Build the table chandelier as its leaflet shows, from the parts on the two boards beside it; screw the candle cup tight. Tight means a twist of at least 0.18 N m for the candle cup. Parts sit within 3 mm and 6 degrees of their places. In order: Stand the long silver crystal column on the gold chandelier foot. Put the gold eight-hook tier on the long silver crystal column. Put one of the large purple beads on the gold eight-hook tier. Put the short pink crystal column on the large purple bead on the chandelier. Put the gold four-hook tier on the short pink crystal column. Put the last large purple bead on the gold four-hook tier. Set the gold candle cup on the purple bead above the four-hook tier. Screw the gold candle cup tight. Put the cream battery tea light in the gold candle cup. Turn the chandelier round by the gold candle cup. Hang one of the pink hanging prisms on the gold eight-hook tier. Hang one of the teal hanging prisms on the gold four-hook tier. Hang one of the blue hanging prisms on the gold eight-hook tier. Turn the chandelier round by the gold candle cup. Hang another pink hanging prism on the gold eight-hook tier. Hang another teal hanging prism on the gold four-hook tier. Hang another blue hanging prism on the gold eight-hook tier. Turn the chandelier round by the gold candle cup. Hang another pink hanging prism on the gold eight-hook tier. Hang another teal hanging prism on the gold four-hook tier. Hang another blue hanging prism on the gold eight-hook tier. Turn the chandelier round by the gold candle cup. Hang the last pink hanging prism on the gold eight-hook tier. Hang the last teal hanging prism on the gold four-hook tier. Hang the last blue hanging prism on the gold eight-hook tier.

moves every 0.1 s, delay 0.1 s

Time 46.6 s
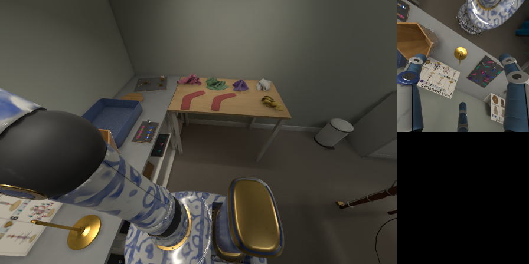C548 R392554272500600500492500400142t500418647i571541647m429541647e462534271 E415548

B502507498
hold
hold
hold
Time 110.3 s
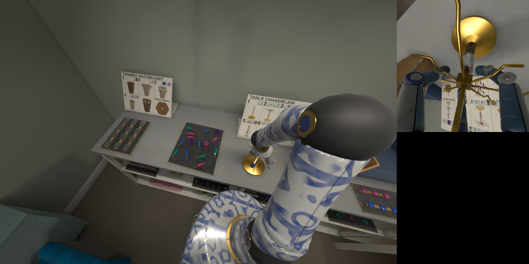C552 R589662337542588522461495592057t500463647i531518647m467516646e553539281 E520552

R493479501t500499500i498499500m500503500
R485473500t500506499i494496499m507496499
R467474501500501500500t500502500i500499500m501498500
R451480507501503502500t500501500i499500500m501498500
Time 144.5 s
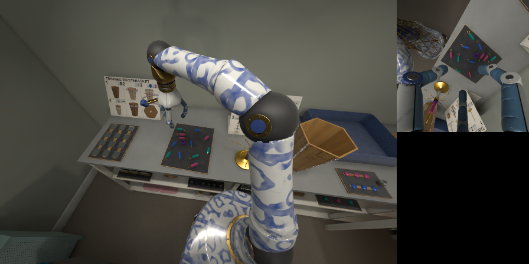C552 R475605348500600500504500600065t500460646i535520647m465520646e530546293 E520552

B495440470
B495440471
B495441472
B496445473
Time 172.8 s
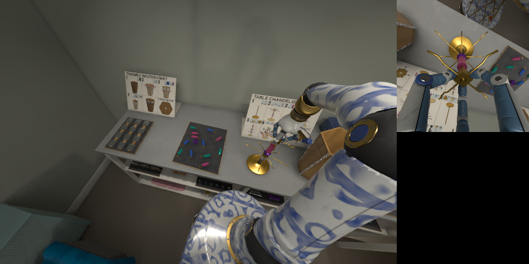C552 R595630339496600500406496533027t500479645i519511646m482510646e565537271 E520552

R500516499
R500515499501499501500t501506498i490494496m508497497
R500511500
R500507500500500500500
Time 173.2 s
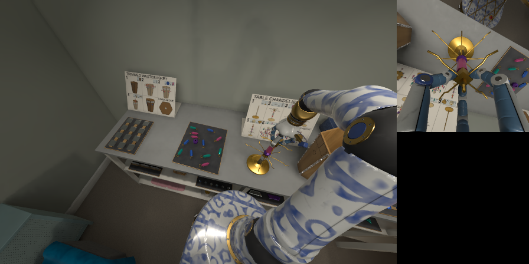C552 R595636339495600500405496532027t500479645i519511646m482510646e567537273 E520552

R500504500
hold
hold
Rt500503499i495497498m504498498
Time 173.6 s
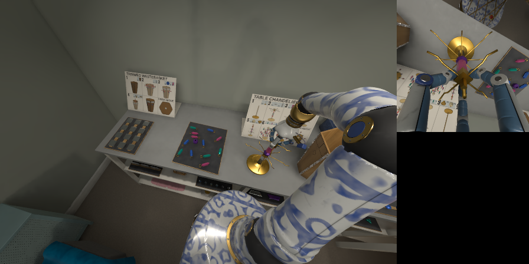C552 R595638339496600500405496532027t500479645i519511646m482510646e567538274 E520552

R500501500500501500500t500499500i499500500m500499500
Ri501500500m499500500
Rt500498500i501501500m499501500
Rt500498500i502501500m498502500
Rt500497500i502501500m498502500
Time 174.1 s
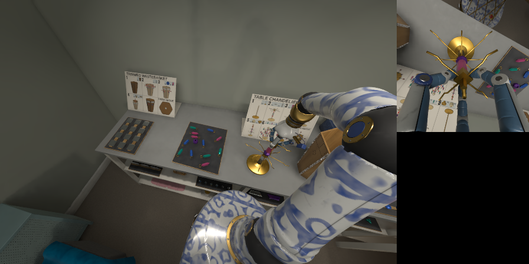C552 R595638339496600500406496533030t500477646i521512647m480510646e567538274 E520552

Rt500491500i509505499m492505500
Rt500489501i510506500m490506501
R500499501i508505500
R499498503
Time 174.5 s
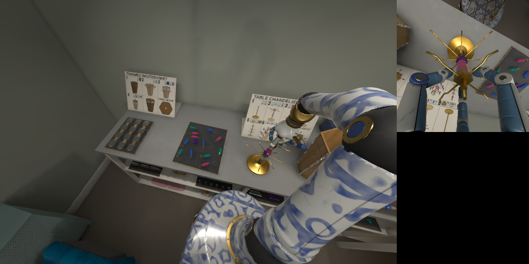C552 R595638339495600500406496533045t500469646i527515646m474514646e567538274 E520552

R499495502t500498500m498502500
R500489501
R500478500
R499468500
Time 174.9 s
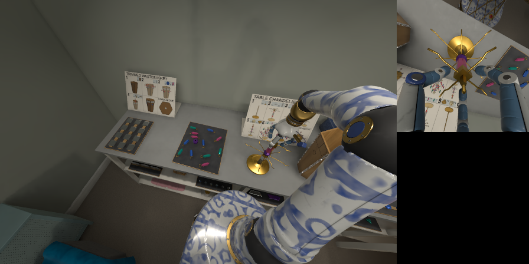C552 R594636340496600500406496533055t500464646i531518646m469518647e567538273 E520552

R492463503500502500500
R482465507500505500500
R465481515499510500500
R450499521499514500500m499500500
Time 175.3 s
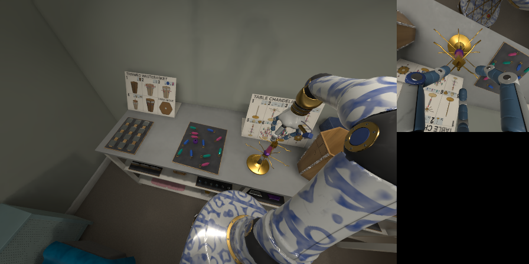C552 R591621341496600501407496536056t500464646i531518646m469518647e562535269 E520552

R445512523499516500500
R446519522499517500500
R450527521500516500500
R451533520500516500500
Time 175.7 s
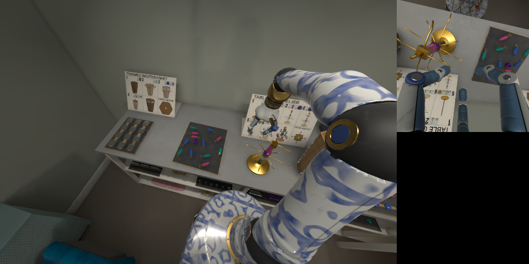C552 R568624350497600500418498557056t500464646i531518646m468518647e559536274 E520552

R452536519500516500500
R454536518501516500500
R454536519501516500500
R454536519500516500500t500499500i501500500
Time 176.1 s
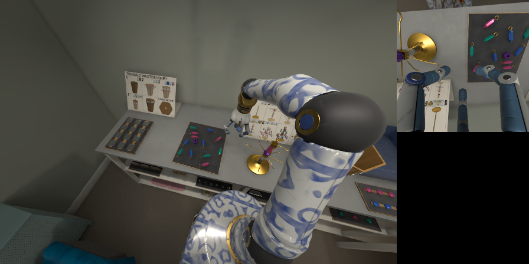C552 R547639359498600500434499575056t500464646i531518646m468518647e555541286 E520552

R454536519500516500500
R454537519501516499500
R454537519501516499500
R454536519501516500500
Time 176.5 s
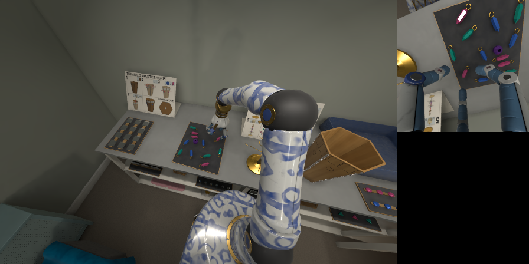C552 R527655367499600500454500589057t500463646i532518646m468518647e546550300 E520552

R455536519501516500500
R457535518501516500500
R462530516501513500500
R470523512501510500500
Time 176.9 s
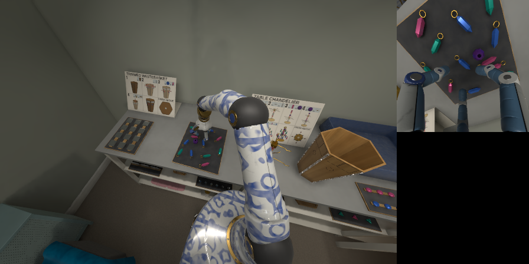C552 R507671375500600499477501597057t500463646i532518646m468518647e532564312 E520552

R482515508501507500500
R492508505
R498502502501501501500
hold
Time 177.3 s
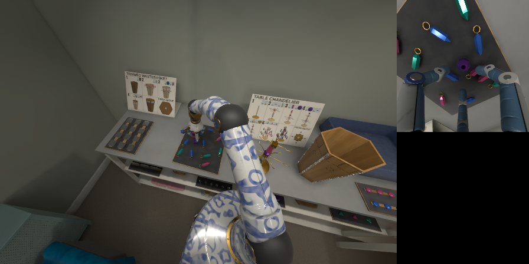C552 R498678378501600499488501599057t500463646i532518646m468518647e526573315 E520552

hold
R500500500
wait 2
R500505499
R499511498
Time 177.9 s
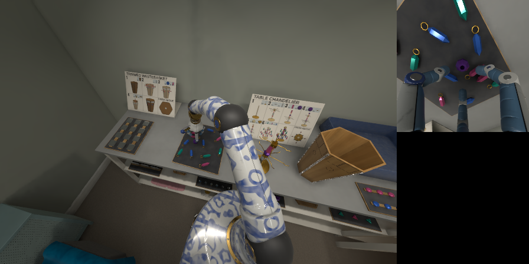C552 R498678378500600500488500599057t500463646i532518646m468518647e526573315 E520552

R498518498
R498524498t500502500i498499500m502499500
R499524498i497499500m504498499
R500519499t500505499i493497499m508496498
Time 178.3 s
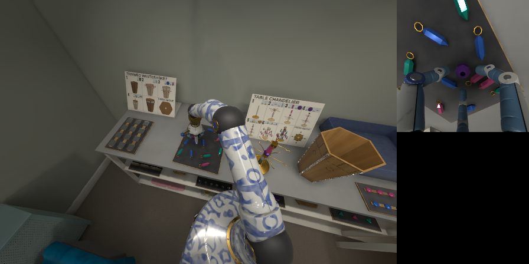C552 R497686378500600500488500599057t500463646i532518646m469518647e525576317 E520552

R500511500t500503500i498499500m502499500
R500505500t500503499i497498499m503498499
Rt500500501i501500501m498501501
hold
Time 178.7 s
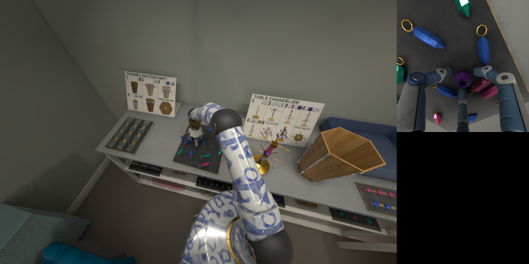C552 R497691377500600500488500599047t500468646i527516646m473515646e524580319 E520552

Ri501501501
R500500500t500505500i496498500m504498500
Rt500510500i491495500m509495500
Rt500513500i489494500m510494500
Rt500502499i497498499m502499499
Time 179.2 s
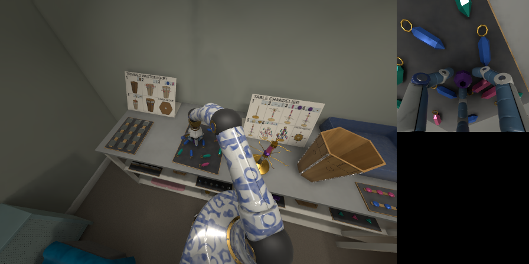C552 R497692377500600500488500599037t500474647i523513647m477513647e524580319 E520552

Rt500505498i493496497m507496497
Rt500506497i492495496m509495496
Rm508496497
hold
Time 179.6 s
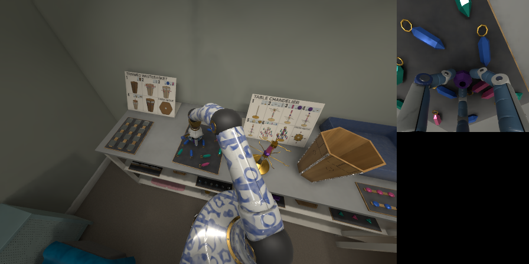C552 R497692377500600500488500599030t500477646i520511646m480511646e524580319 E520552

Rt500506498
Rm506496498
hold
R500497500
R500492500
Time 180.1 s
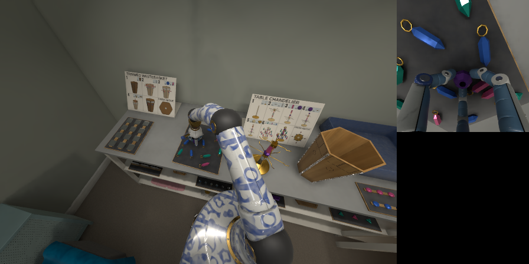C552 R497691377500600500488500599030t500477646i520512646m480512646e524580319 E520552

R504482498500499500500
R511470496500497500500
R522462492500492500500
R536461487500488500500
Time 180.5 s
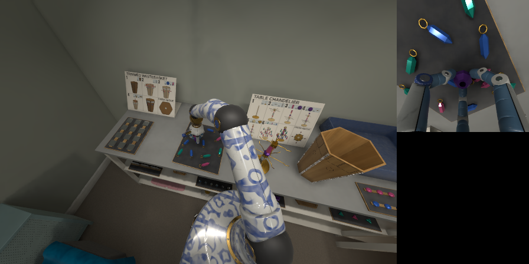C552 R500682376500600500484500599030t500477646i520512646m480511646e526574316 E520552

R545461484499485500500
R548462483499484500500
R548462483499483499500
R548462483499483499500
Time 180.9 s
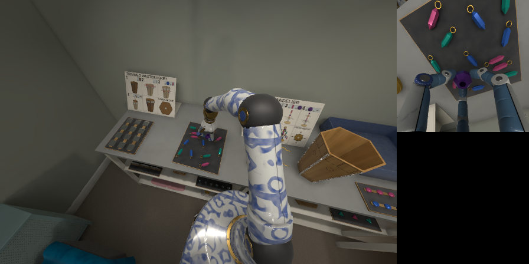C552 R519665370500600501463499593030t500477646i520512646m480511646e539558307 E520552

R548462483499484500500
R548463483499484500500
R548463483499484499500i494495497m507495497
R548462483499484499500
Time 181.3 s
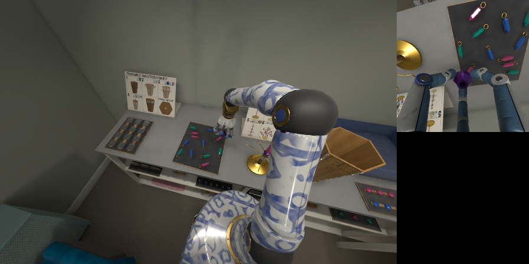C552 R540649362500600501441499581030t500477646i520512646m480511646e551546294 E520552

R548462484499484500500
R548463484499484500500
R548463483499484499500
R549463483499484499500
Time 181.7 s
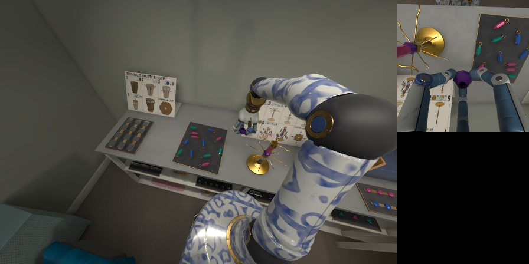C552 R561633355500600501423499564030t500477646i520511646m480511646e558539281 E520552

R551467482499484500500
R553474482499486500500
R551483483499489499500
R544492485499492499500
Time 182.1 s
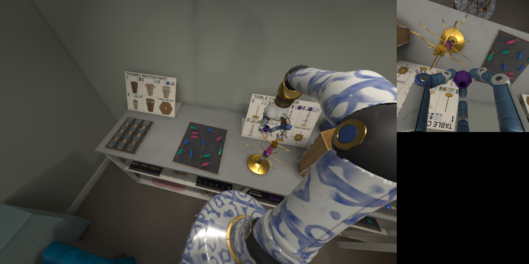C552 R583620348500600501411499546030t500477646i520511646m480511646e561536272 E520552

R531498489499495500500
R518500493500497500500
R508499497
R502499499500500499500
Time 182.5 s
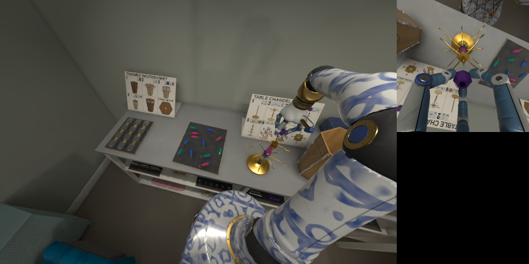C552 R595619343499600500408499539030t500477646i520511646m480511646e564536271 E520552

hold
hold
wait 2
R500501498
R500502494501500500500
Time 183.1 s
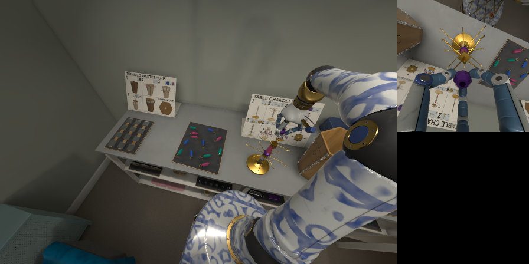C552 R595619343500600500408500539030t500477646i520511646m480511646e564536271 E520552

R499503489503500500500
R498505486504500499500
R499507489
R499510494501500500500
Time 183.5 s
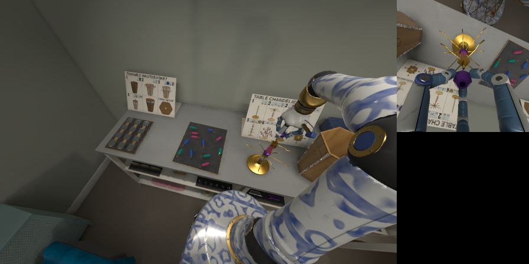C552 R595620340501600504408499539030t500477646i520511646m480511646e562535266 E520552

R500517498
R500521499i494496498m506494497
R500521499
R500518500
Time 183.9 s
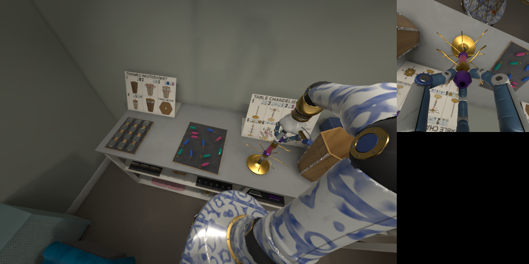C552 R594627338501600505408499539030t500477646i520511646m480511646e562535267 E520552

R500512499
R501506499
R500503499
Ri496495498m508495497
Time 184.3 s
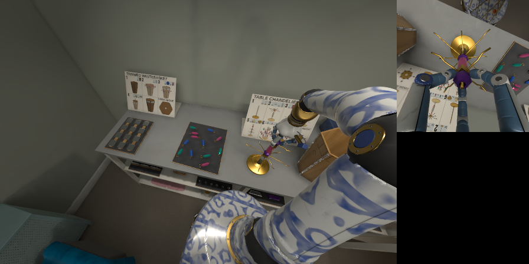C552 R594633338501600505408499539030t500477646i519512646m479511646e563535268 E520552

hold
hold
Rt500504499i498497499m505497498
Rt500501500i499500500m501499500
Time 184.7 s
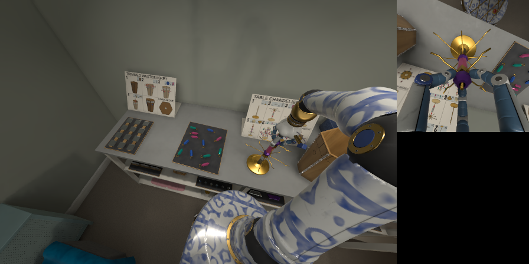C552 R594633338501600505408499539030t500477646i519512646m479511646e563535268 E520552

R501500499500501500500t500499500i501500500m499500500
R501499499t500498500i501501500m499501500
R500495499t500497500i502501500m498501500
R500488500t500497500i503501500
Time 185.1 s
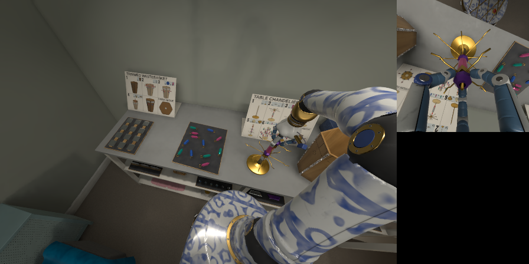C552 R594633338501600505408499540034t500475647i520513646m477512647e563535268 E520552

R498477500500499500500t500493500i507503500m494503499
R492469501500498500500t500498500i503501500m498501499
R473472503500493500500t500494500i507503500m495504500
R454480505500488500500t500498500i503501500m498502500
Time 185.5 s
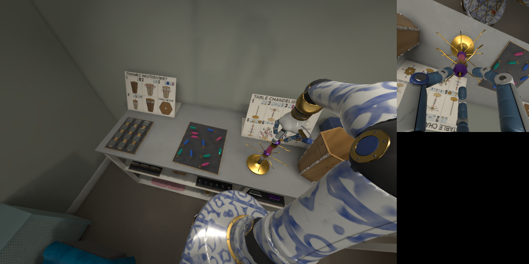C552 R592622338501600505407499538043t500470647i525515646m474514646e561534265 E520552

R443487505499485500500t500493500i507504500m494504500
R440490506499484500500t500498500i502501500m498502500
R439492506499484500500t500495500i505503500m496503500
R439492506499484500500t500498500i502501500
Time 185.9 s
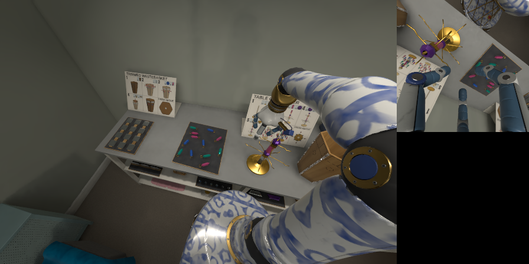C552 R567617340501600504401500516054t500465647i530517646m470517646e554532260 E520552

R439492506499484500500t500496500i503502500m497502500
R439492506499484501500i502501500m498501500
R439492506499484501500i502501500m498501500
R440492505499484501500t500498500i502501500m498501500
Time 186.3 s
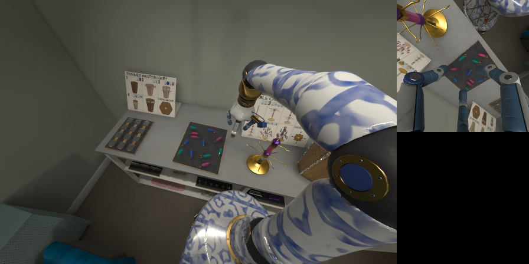C552 R540613342501600503400501491061t500461647i533519646m467519646e550532261 E520552

R440493506499484501500
R439493506499484501500
R439492506499484501500i501501500
R439492506500484500500t500499500i501501500m499501500
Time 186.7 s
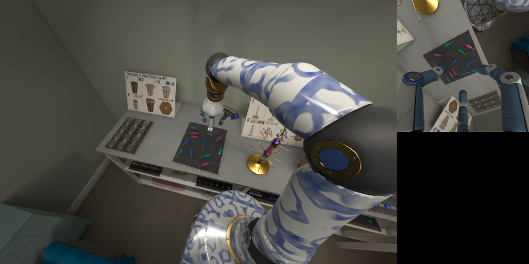C552 R513610344501600501405501467065t500459647i535520646m465520646e548534269 E520552

R439493506500484500500
R439493505500484501500t500499500i501501500m499501500
R443493505500485501500
R449493505500486501500
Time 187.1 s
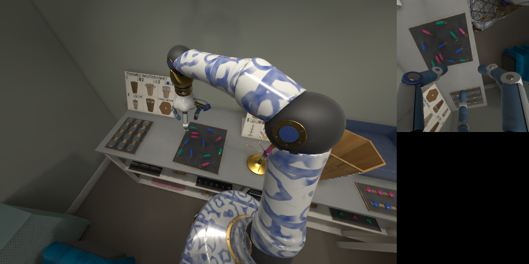C552 R487606346501600501416501446067t500459647i535521646m465521646e542540283 E520552

R464496504500490501500
R480498502500495501500
R493499500500498501500
hold
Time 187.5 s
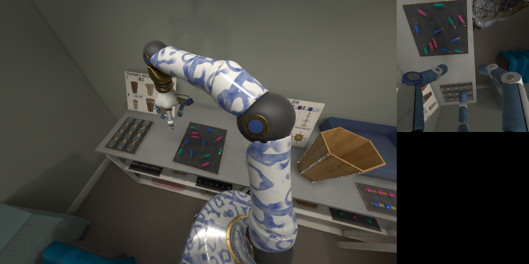C552 R473604348500600500424500436067t500459647i536521646m464521646e533547293 E520552

hold
hold
hold
hold
B500496497
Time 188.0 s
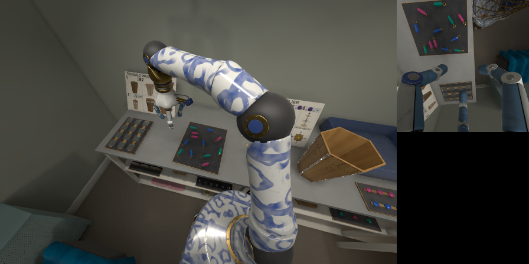C552 R473605348500600500424500435067t500459647i536521646m464521646e533547293 E520552

B499487491
B498478486
B498470480
B498462475
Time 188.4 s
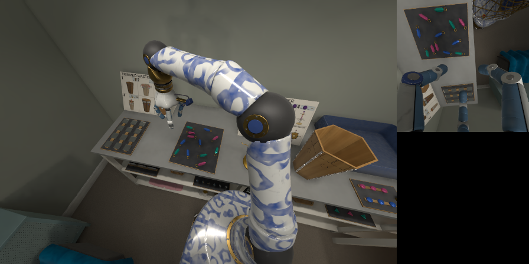C552 R473605348500600500424500435067t500459647i536521646m464521646e533547293 E520552

B497454470
B496449466
B495445463
B495442462
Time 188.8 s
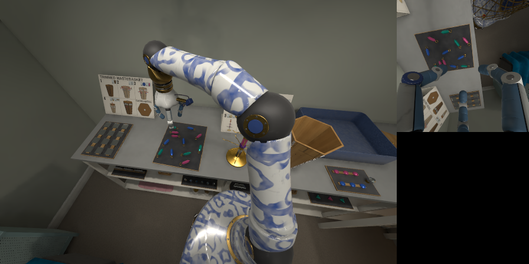C552 R473605348500600500424500435067t500459647i536521646m464521646e533547293 E520552

B495441461
B495441461
B495442461
B495446464
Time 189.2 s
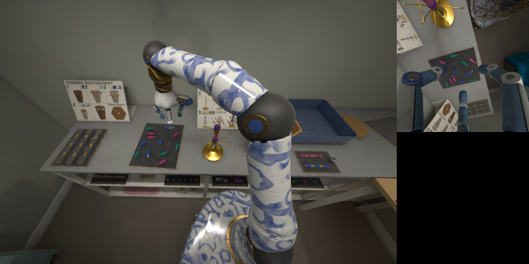C552 R473605348500600500424500435067t500459647i536521646m464521646e533547292 E520552

B496450467
B497456471
B497463476
B498471481
